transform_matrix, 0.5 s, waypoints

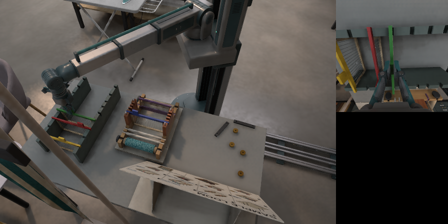R 816 379 145, 0 -1 -100, -52 -85 1, 7. Base. Camera 491 1188 1109, -13 -58 -81, -97 22 -1
matrix: 0.855 -0.519 0.001 0.816 -0.519 -0.855 -0.008 0.379 0.004 0.006 -1.000 0.145; gripper: 0.007
base: 0.000 0.000 0.000

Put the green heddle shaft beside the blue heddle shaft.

matrix: 0.855 -0.518 0.002 0.804 -0.518 -0.855 -0.001 0.380 0.002 -0.001 -1.000 0.282; gripper: 0.000
